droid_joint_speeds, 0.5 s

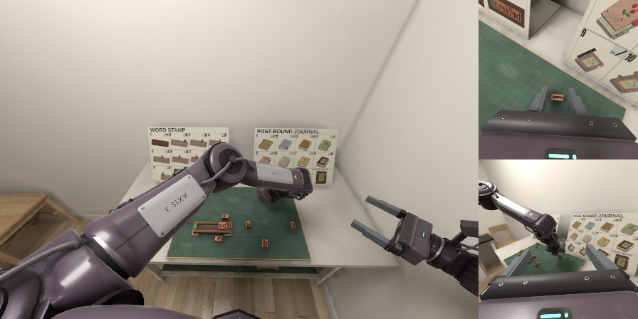R joints -32 63 23 117 -28 37 -124, 467 -236 1075, 51 86 -8, 86 -51 -5, 110. L joints 88 -13 -131 50 -71 -11 25, 621 60 855, 42 43 -80, 71 -70 0, 40. Torso joints 755. Base. Camera 136 22 1475, 72 23 -66, 30 -95 0

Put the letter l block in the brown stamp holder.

[0.00, 0.00, -0.01, 0.00, 0.00, 0.00, -0.01, 0.00, -0.13, 0.01, 0.10, -0.13, 0.00, -0.13, -0.11, 1.00, 0.003, 0.000, 0.000, 0.000]
